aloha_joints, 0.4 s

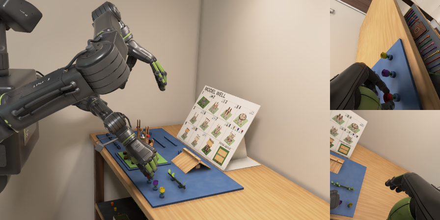R joints 117 15 -73 98 -98 106 -99, 426 9 392, 0 0 -100, 100 0 0, 96, tips 15 -12 123, 21 106 124, 4 106 125, -13 107 122, -28 104 102. L joints 62 50 -83 122 31 -56 20, 471 125 42, 38 19 -91, -56 82 -6, 6, tips 15 -31 124, 16 -59 126, 7 -44 71, -10 -40 63, -21 -39 57. Torso joints 403. Base. Camera 330 -1023 601, 16 95 -26, 99 -15 4
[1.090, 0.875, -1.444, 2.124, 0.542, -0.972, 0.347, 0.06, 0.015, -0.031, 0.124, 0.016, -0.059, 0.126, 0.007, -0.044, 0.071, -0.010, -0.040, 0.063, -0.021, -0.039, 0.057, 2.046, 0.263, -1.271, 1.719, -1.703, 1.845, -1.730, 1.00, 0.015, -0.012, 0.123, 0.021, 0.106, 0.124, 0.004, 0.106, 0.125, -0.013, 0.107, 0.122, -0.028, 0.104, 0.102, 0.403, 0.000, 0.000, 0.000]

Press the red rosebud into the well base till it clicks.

[1.094, 0.876, -1.442, 2.125, 0.548, -0.974, 0.345, 0.00, 0.015, -0.036, 0.123, 0.017, -0.054, 0.124, 0.007, -0.044, 0.066, -0.010, -0.041, 0.059, -0.021, -0.040, 0.054, 2.046, 0.264, -1.271, 1.719, -1.703, 1.845, -1.730, 1.00, 0.015, -0.012, 0.123, 0.021, 0.106, 0.124, 0.004, 0.106, 0.125, -0.013, 0.107, 0.122, -0.028, 0.104, 0.102, 0.403, 0.000, 0.000, 0.000]
